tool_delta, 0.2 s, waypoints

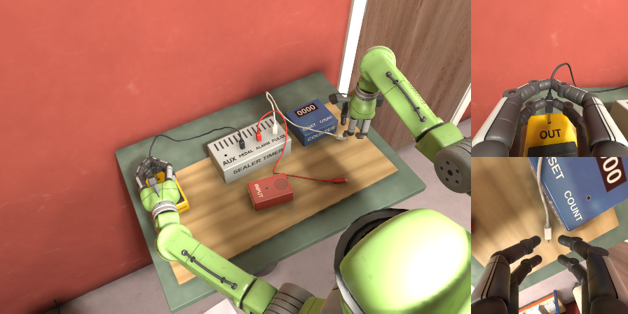R 269 894 758, -9 99 7, 2 -7 100, 26, tips 18 -21 147, 18 21 146, -18 21 146, -18 -21 147. L -289 830 608, -34 9 93, 94 0 34, 0, tips 19 6 143, 18 -3 143, -18 -11 145, -18 12 145. Base. Camera 956, -6 80 60, 100 8 0

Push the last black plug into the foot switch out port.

R500500500t500499500i500500500m500500500r500500500 L500501502t500481488i500528481m500537476r500463477 B500500500
